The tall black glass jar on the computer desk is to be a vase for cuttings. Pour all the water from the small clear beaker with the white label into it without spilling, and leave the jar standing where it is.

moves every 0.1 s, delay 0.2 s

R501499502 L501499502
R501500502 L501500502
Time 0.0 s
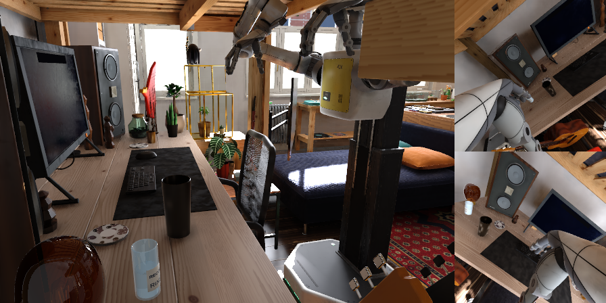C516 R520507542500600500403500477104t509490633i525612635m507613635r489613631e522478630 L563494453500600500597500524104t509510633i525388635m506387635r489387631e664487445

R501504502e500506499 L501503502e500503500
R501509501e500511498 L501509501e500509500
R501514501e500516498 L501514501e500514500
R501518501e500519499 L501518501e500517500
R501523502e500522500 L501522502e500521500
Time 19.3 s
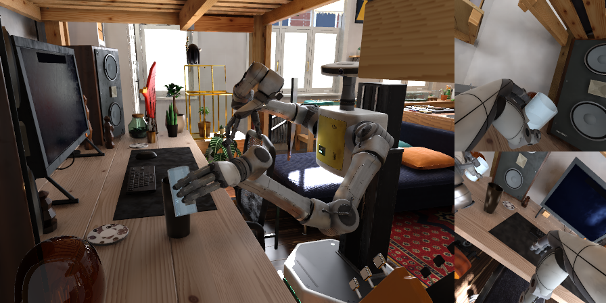C516 R520569542500600500403500477104t509490633i525612635m507613635r489613631e522540629 L474573424412542476498546589043t514480634i525421635m506421635r489421631e588617472

L502495514490501495500t500477495
L501495513491501495500t500477495
L500494511491501496500t500477495
L500494509492501497500t500477495
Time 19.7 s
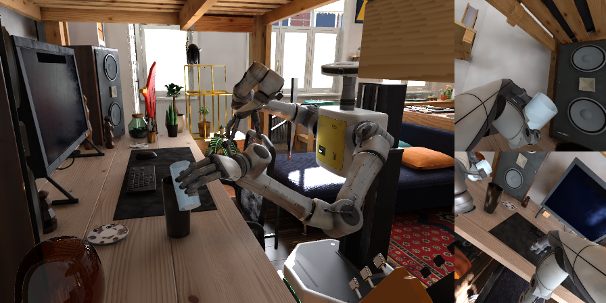C516 R520569542500600500403500477104t509490633i525612635m507613635r489613631e522540629 L475572429416544470502559581043t514480634i525421635m506421635r489421631e590616470

L501496508493501497500t500477495
L501496507495500498500t500477495
L500497505496500498500t500477495
L500497504t500477495
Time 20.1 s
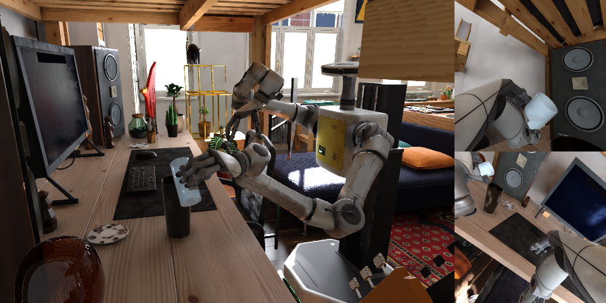C516 R520569542500600500403500477104t509490633i525612635m507613635r489613631e522540629 L475571432418545466506567574043t514480634i525421635m506421635r489421631e591616469

Lt500477495
L501498502t500477495
Lt499477495
Lt499477495
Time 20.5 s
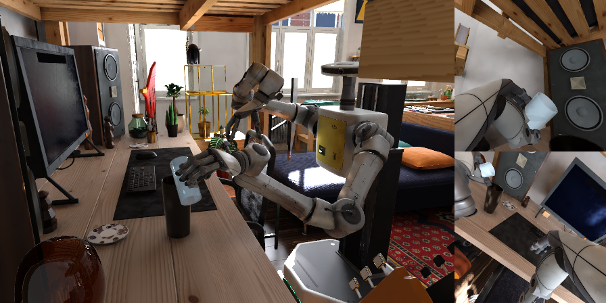C516 R520569542500600500403500477104t509490633i525612635m507613635r489613631e522540629 L475570433418545465507569572043t514480634i525421635m506421635r489421631e591615468

Lt499477495
Lt499477495
L501498501499500500500t499477495
Lt499477495
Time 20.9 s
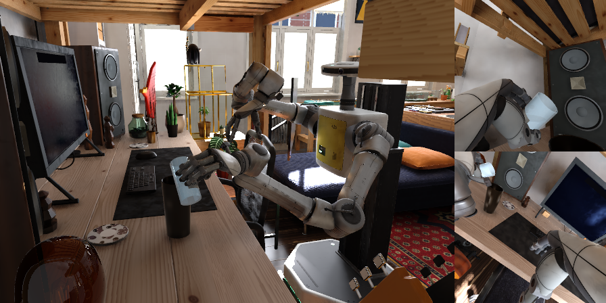C516 R520569542500600500403500477104t509490633i525612635m507613635r489613631e522540629 L475570433418545465507569572043t514480634i525421635m506421635r489421631e591615468

Lt499477495
Lt499477495
Lt499477495
Lt499477495
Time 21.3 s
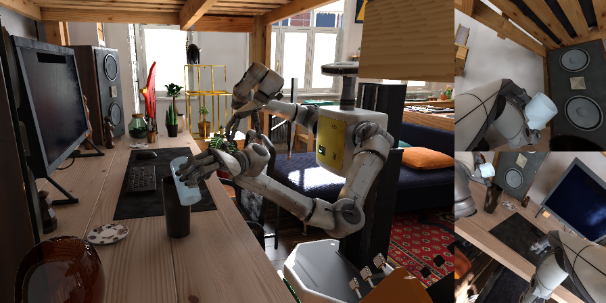C516 R520569542500600500403500477104t509490633i525612635m507613635r489613631e522540629 L475570432418545464507569572043t514480634i525421635m506421635r489421631e591615468

Lt499477495
L501499503498500499500t499477495
L501500504496500498500t499477495
L501500504493500497500t499477495m501506498
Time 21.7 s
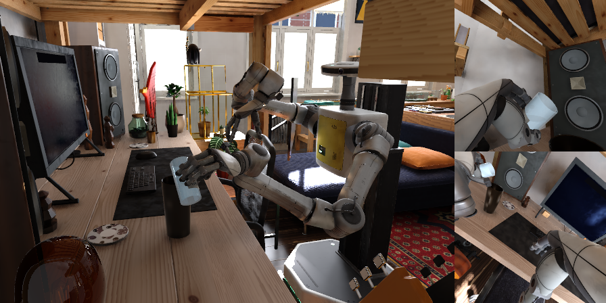C516 R520569542500600500403500477104t509490633i525612635m507613635r489613631e522540629 L475570432418545464507569572043t514480634i525421635m506421635r489421631e591615468

L500498503492500496500t499477495
L500498503492500496500t499477495
L500497503493500497500t499477495
L500498503493500497500t499477495e502495495
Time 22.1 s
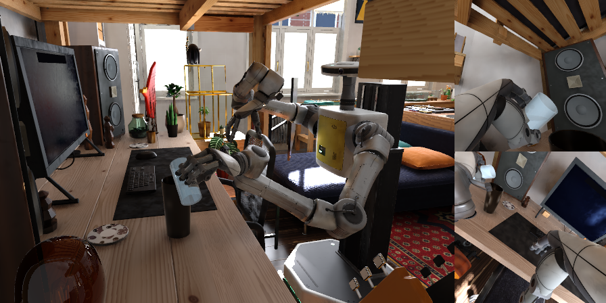C516 R520569542500600500403500477104t509490633i525612635m507613635r489613631e522540629 L475571433420545460510575565043t514480634i525421635m507421635r489421631e592615468

L500498503494500497500t499477495
L500498503494501497500t499477495
L501497503495501498500t499477495
L501497502497500499500t499477495
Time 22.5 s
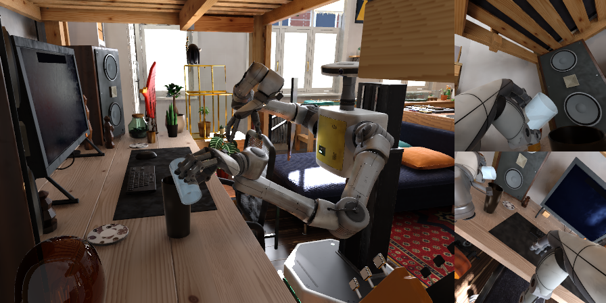C516 R520569542500600500403500477104t509490633i525612635m507613635r489613631e522540629 L474571434422545456513580558043t514480634i525421635m507421635r489421631e593614466

L501498502498500499500t499477495
L501498502497500499500t499477495
L501498502497500499500t499477495
L500498502498500499500t499477495
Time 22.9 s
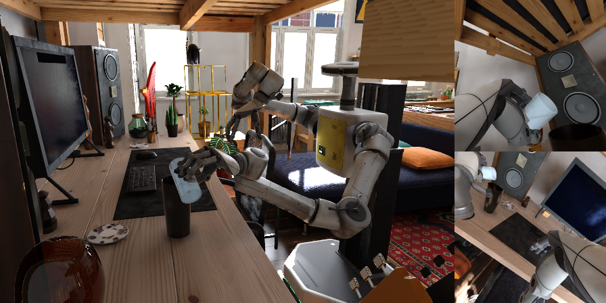C516 R520569542500600500403500477104t509490633i525612635m507613635r489613631e522540629 L474570434423544454516583554043t514480634i525421635m507421635r489421631e593613465

L500498502498500499500t499477495
L501497502497500499500t499477495
L501497501497500499500t499477495
L501497501497500499500t502475495i499514497m499508498
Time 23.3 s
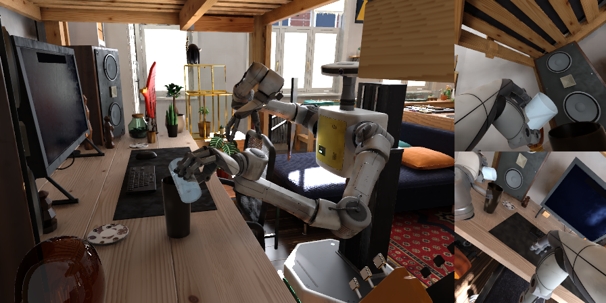C516 R520569542500600500403500477104t509490633i525612635m507613635r489613631e522540629 L474570434424544452517584551043t514480634i525421635m507421635r489421631e594613465

L501497502497500499500t502475495
L501497502498500499500t502475495
L501497502498500499500t502475494
L501497502497500499500t502475494
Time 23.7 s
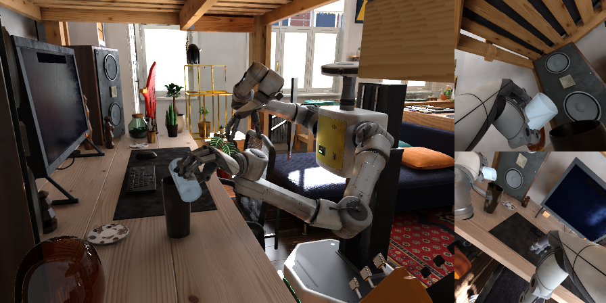C516 R520569542500600500403500477104t509490633i525612635m507613635r489613631e522540629 L474570434425543450518586548043t513480634i525422635m506421635r489421631e594612464

L501497502497500499500t502475494
L501498502498500498500t502475494
L500498502498500499500t502475494
L501497502497500499500t502475494
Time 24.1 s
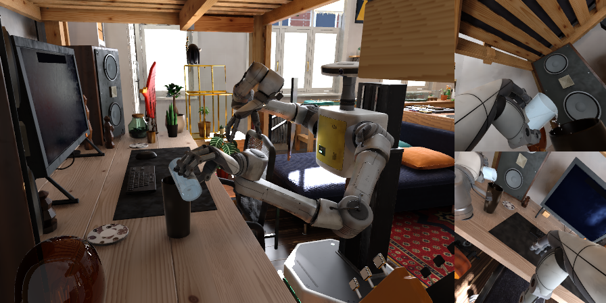C516 R520569542500600500403500477104t509490633i525612635m507613635r489613631e522540629 L474570434425543449519587545043t513480634i525422635m506421635r489421631e594612464

L501497502497500499500t502475494
L501497502497500499500t502475495
L500498502498500499500t502475495
L500498502498500499500t502475494
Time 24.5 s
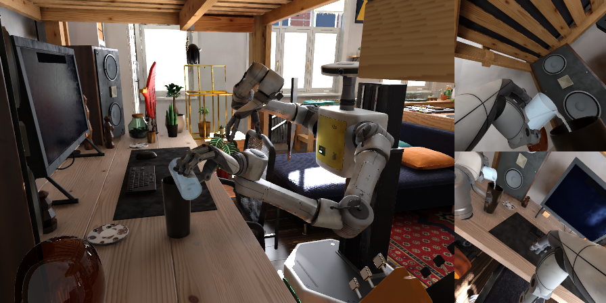C516 R520569542500600500403500477104t509490633i525612635m507613635r489613631e522540629 L474569435426542447521588542043t514480634i525422635m506421635r489421631e595611463

L501497502498500499500t502474494m500508498
L501497502497500499500t502474494
L501497502497500499500t502474494
L501498502497500499500t502474494
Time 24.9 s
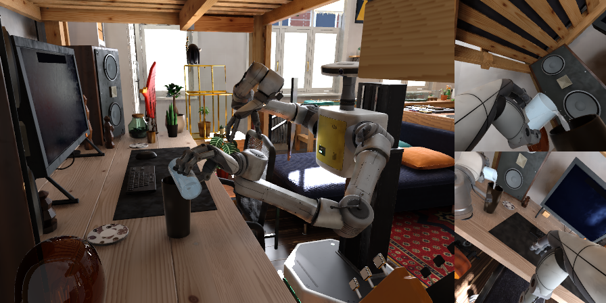C516 R520569542500600500403500477104t509490633i525612635m507613635r489613631e522540629 L474569435427542446522589539043t513480634i525422635m506421635r489421631e595611463

L501497502498501499500t502474494
L501497502498501498500t502474494
L501497502497500499500t502474494
L501497502497500499500t502474494
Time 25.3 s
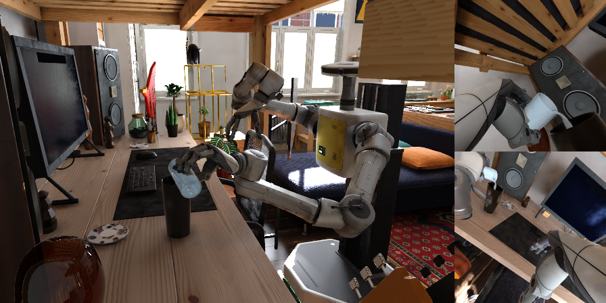C516 R520569542500600500403500477104t509490633i525612635m507613635r489613631e522540629 L474569435427541445524590536043t513480634i525422635m506421635r489421631e595610462

L500498502498500499500t502474494
L500497502498500499500t502474494
L501498502497500499500t502474494
L501498502497500499500t502474494
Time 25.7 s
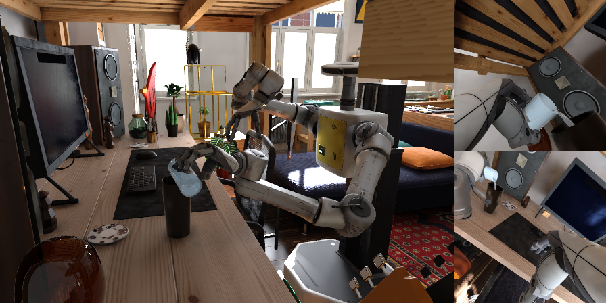C516 R520569542500600500403500477104t509490633i525612635m507613635r489613631e522540629 L474568435428541444526591533043t513480634i525422635m506421635r489421631e595610462

L501498502497500499500t502474494
L500497502498500499500t502474494
L500497502498500499500t502474494e500495498
L501497502497500499500t502474494e500496498
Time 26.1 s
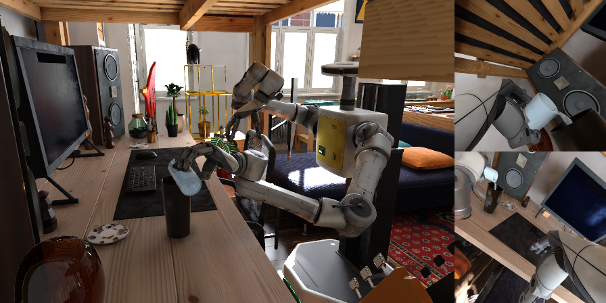C516 R520569542500600500403500477104t509490633i525612635m507613635r489613631e522540629 L474568435429539442527592529043t513480634i525422635m506421635r489421631e596609461

L501497502497500499500t502474494
L501498502497500498500t502474494
L500497502497500498500t502474494
L501497503497500499500t502474494
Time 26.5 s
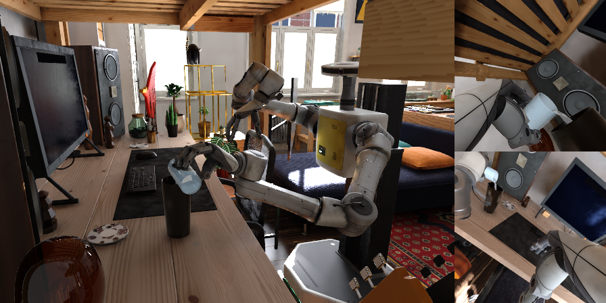C516 R520569542500600500403500477104t509490633i525612635m507613635r489613631e522540629 L473568436429538441528592526043t513480634i525422635m506421635r489421631e596608461

L501497503497500499500t502474494
L501497502497500498500t502474494
L500497502497500498500t502474494
L500497503496500499500t502474494
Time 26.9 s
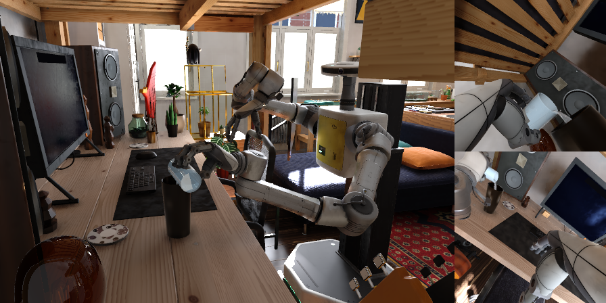C516 R520569542500600500403500477104t509490633i525612635m507613635r489613631e522540629 L473567436430537439531593522043t513480634i525422635m506421635r489421631e596607460

L500497503496500499500t502474494
L501497503496500498500t502474494
L501496503496500498500t502474494
L500496503495500498500t502474494
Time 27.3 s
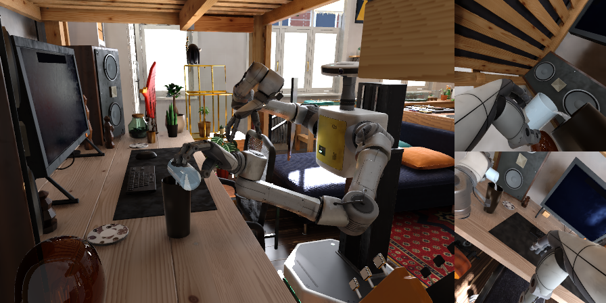C516 R520569542500600500403500477104t509490633i525612635m507613635r489613631e522540629 L473567436431536437533593517043t513480634i525422635m506421635r489421631e596607460

L500496503494500497500t502474494
L500495503493500497500t502474494
L500495503493501497500t502474494
L499496504493501496500t502474494
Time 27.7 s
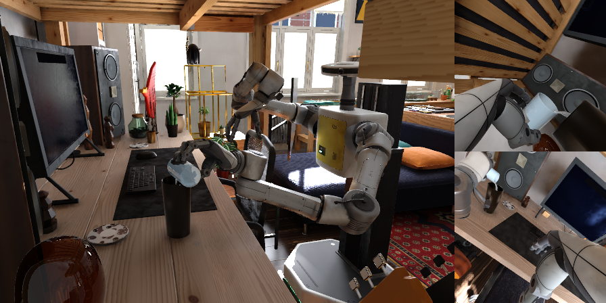C516 R520569542500600500403500477104t509490633i525612635m507613635r489613631e522540629 L473566437433534434536593510043t513480634i525422635m506421635r489421631e597605459

L499496505492500496500t502474494
L500495505491500496500t502474494e500491496
L500495505491500496500t502475494
L499495504492500496500t502475494
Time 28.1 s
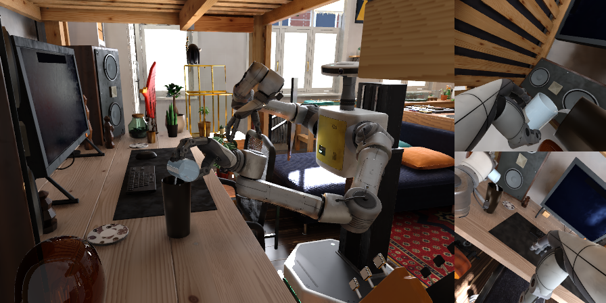C516 R520569542500600500403500477104t509490633i525612635m507613635r489613631e522540629 L472564438434530431541591500043t513480634i525422635m506421635r489421631e597603458

L499496504493500496500t502474494
L499496504493500497500t502475494
L500496504494501498500t502475494
L500497503496501498500t502475494
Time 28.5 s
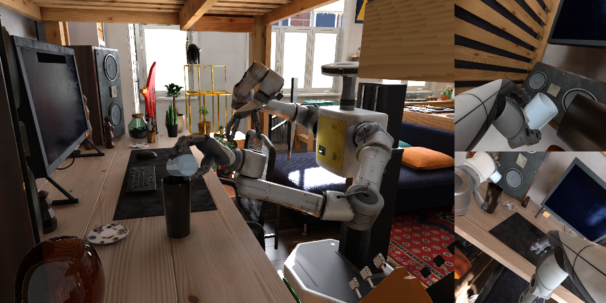C516 R520569542500600500403500477104t509490633i525612635m507613635r489613631e522540629 L472563439436525427546588490043t513480634i525422635m506421635r489421631e598600456

L501498503497500498500t502475494
Lt502475494
Lt502475494
Lt502475495
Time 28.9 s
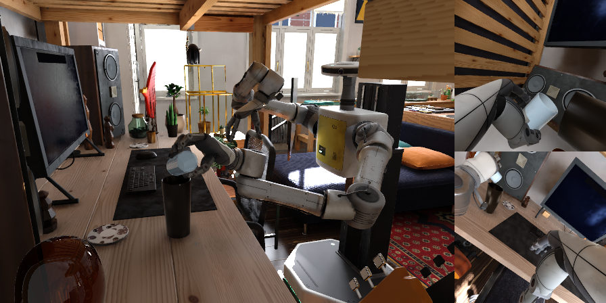C516 R520569542500600500403500477104t509490633i525612635m507613635r489613631e522540629 L472562440436523426549586484043t514480634i525422635m506421635r489421631e598599455

Lt502475495
Lt502475494
Lt502474494
Lt502474494
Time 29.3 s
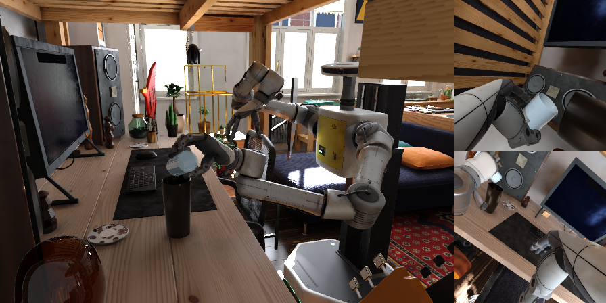C516 R520569542500600500403500477104t509490633i525612635m507613635r489613631e522540629 L472562440436523426549586485043t513481634i525422635m506421635r489421631e598598455

Lt502475494
Lt502475494
Lt502475494
Lt502475494
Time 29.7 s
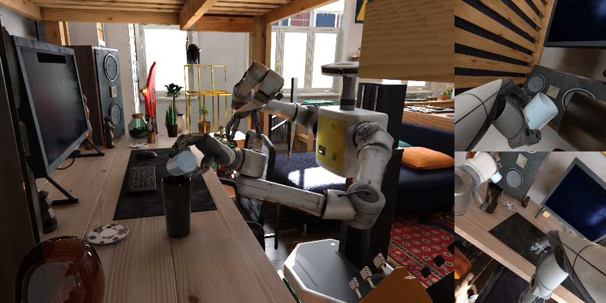C516 R520569542500600500403500477104t509490633i525612635m507613635r489613631e522540629 L472562440436523426549586485043t513480634i525422635m506421635r489421631e598598455

Lt502475494
Lt502475494
Lt502475494
Lt502475494
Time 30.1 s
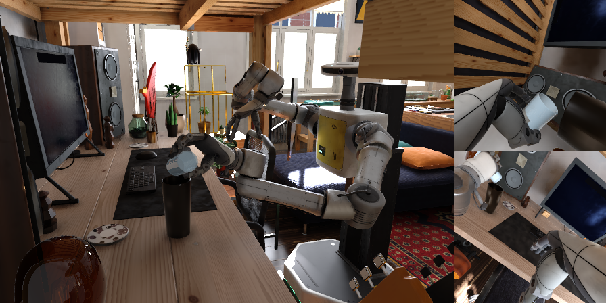C516 R520569542500600500403500477104t509490633i525612635m507613635r489613631e522540629 L472562440436523426549586485043t514480634i525422635m506421635r489421631e598598455

Lt502475494
Lt502475494
Lt502475494
Lt502475494
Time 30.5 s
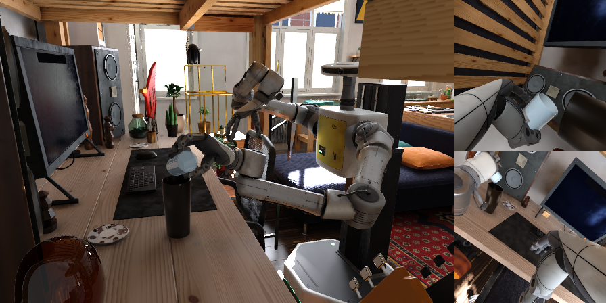C516 R520569542500600500403500477104t509490633i525612635m507613635r489613631e522540629 L472562440436523426549586485043t514480634i525422635m506421635r489421631e598598455

Lt502475494
Lt502475494
Lt502475494
Lt502475494
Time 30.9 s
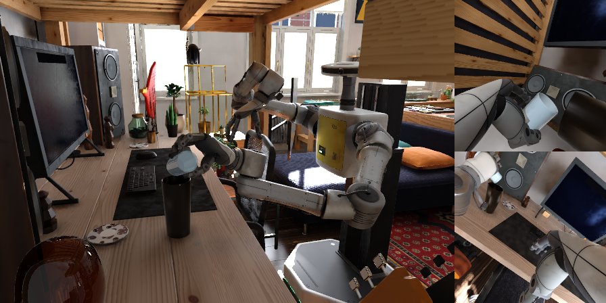C516 R520569542500600500403500477104t509490633i525612635m507613635r489613631e522540629 L472562440436523426549586485043t514480634i525422635m506421635r489421631e598598455

L501498500501500501500t502475494
L501499500503500502500t502475494
L502500499504500502500t502475494
L502500499506500503500t502475495
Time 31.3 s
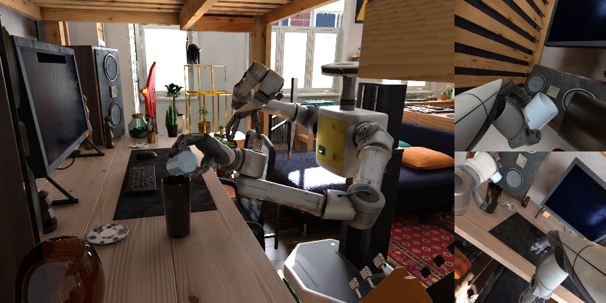C516 R520569542500600500403500477104t509490633i525612635m507613635r489613631e522540629 L472562440436523427548587486043t514480634i525422635m506421635r489421631e598599455

L502500498508500504500t502475495
L503500498509500505500t502475494
L504500497510499505500t502474494
L504500497512499506500t502474494e495506505
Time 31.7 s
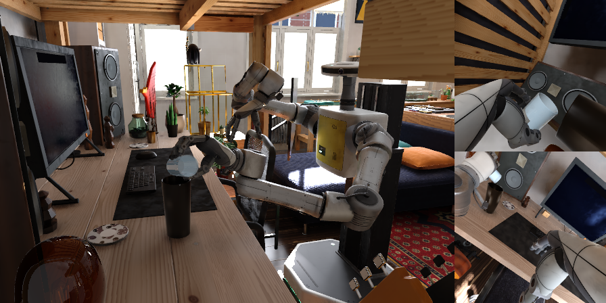C516 R520569542500600500403500477104t509490633i525612635m507613635r489613631e522540629 L472563439435527429544590494043t513481634i525422635m506421635r489421631e598601456

L503501497513500506500t502475494e496506505
L503502496514500507500t502475494
L503502496514500507500t502475494
L503503497514500507500t502475494
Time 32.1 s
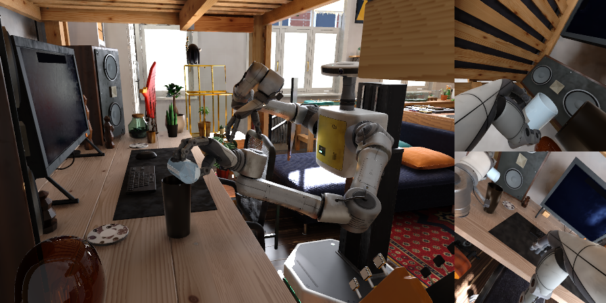C516 R520569542500600500403500477104t509490633i525612635m507613635r489613631e522540629 L473565437432534435536593510043t513480634i525422635m506421635r489421631e597603458

L504502497514500507500t502475494
L503503497515499507500t502475494
L503503497515499507500t502475494e494507507
L502503498515499508500t502475494
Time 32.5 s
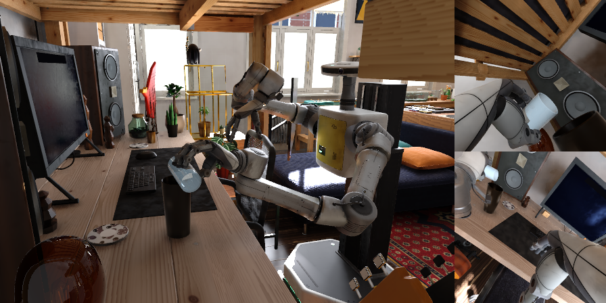C516 R520569542500600500403500477104t509490633i525612635m507613635r489613631e522540629 L474567435428540443527591530043t513480634i525422635m506421635r489421631e596608461

L503502497514500508500t502475494
L503502496514500507500t502475494
L504500496514500507500t502475494
L504499495515499507500t502475494
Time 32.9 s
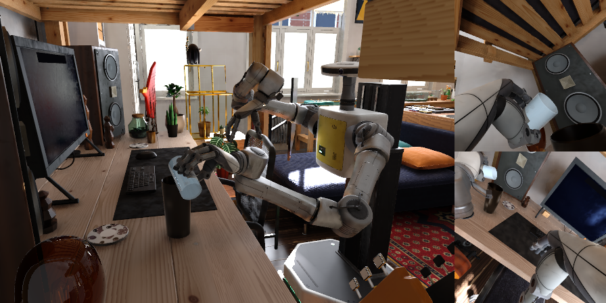C516 R520569542500600500403500477104t509490633i525612635m507613635r489613631e522540629 L474569434424544452517585549043t514480634i525422635m506421635r489421631e594611463

L505499494515499507500t502475494
L505499493514500507500t502475494e496503504
L505500493514500507500t502475494e497503504
L504500493514499507500t502475494e495503506
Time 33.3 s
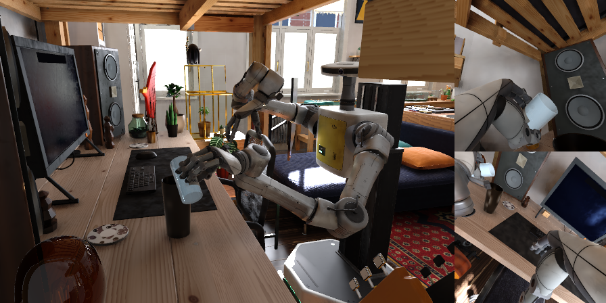C516 R520569542500600500403500477104t509490633i525612635m507613635r489613631e522540629 L476569432420545461509574567043t514480634i525422635m506421635r489421631e592614466

L502501493514499507500t502475494
L501502492514499507500t502475494
L501502491514500507500t502475494
L500502491514499507500t502475494
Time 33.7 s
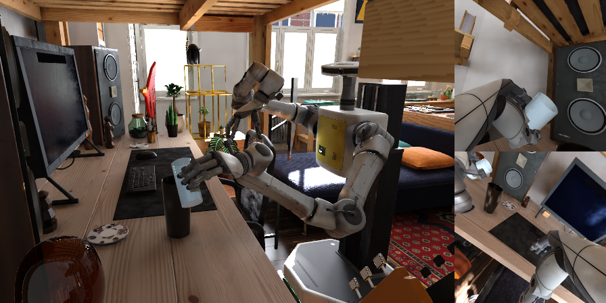C516 R520569542500600500403500477104t509490633i525612635m507613635r489613631e522540629 L476570428415544470502559581043t514480634i525422635m506421635r489421631e591616468

L500502491513499507500t502475494
L499502491513499506500t502475494
L498502489513499506500t502475494e493497504
L497502488513499506500t502475494
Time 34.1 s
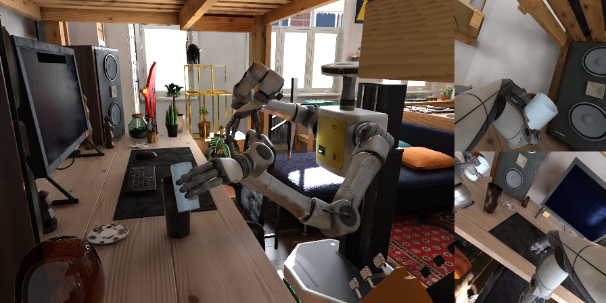C516 R520569542500600500403500477104t509490633i525612635m507613635r489613631e522540629 L476572425411541478497542591043t514480634i525422635m506421635r489421631e588617471

L496503487513499507500t502475495
L495503487512499506500t502475495
L495503486511500506500t502475494
L494503485510499505500t502474494
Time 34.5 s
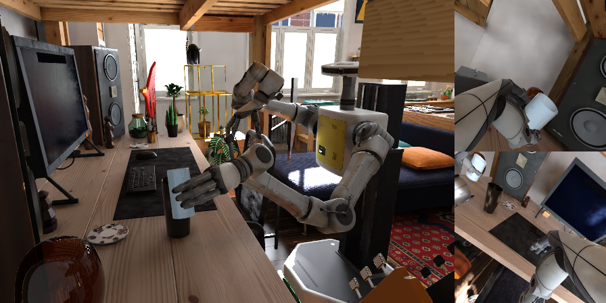C516 R520569542500600500403500477104t509490633i525612635m507613635r489613631e522540629 L474574419408536485493523597043t513480634i525422635m506421635r489421631e585616473

L493504484509499505500t502474494
L493504483508499505500t502475494
L493507482507499504500t502475494
L493507482506499503500t502475494
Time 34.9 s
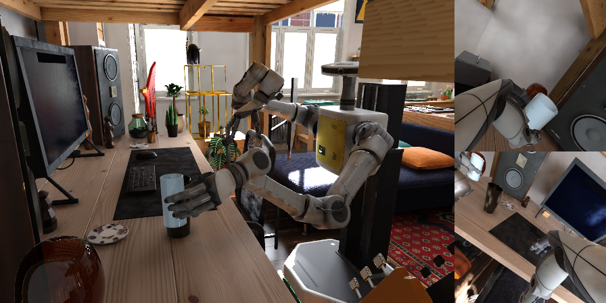C516 R520569542500600500403500477104t509490633i525612635m507613635r489613631e522540629 L470576412405531489492508599043t513480634i525422635m506421635r489421631e582613475

L493507482504499502500t502475494
L493508482502499501500t502475494
L493510482t502475494
L493512483t502475494
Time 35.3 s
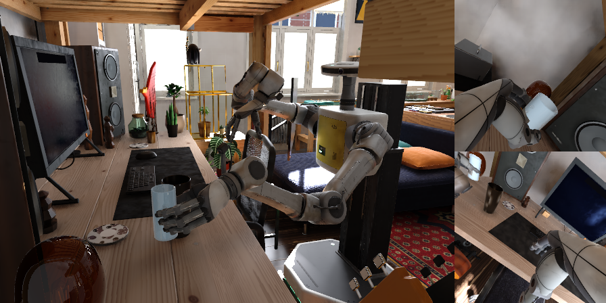C516 R520569542500600500403500477104t509490633i525612635m507613635r489613631e522540629 L466579405404528491491500600043t514480634i525422635m506421635r489421631e579610475

L493513484t502475494
L494516486500499500500t502475494
L495517488t502475494
L495518490t502475494
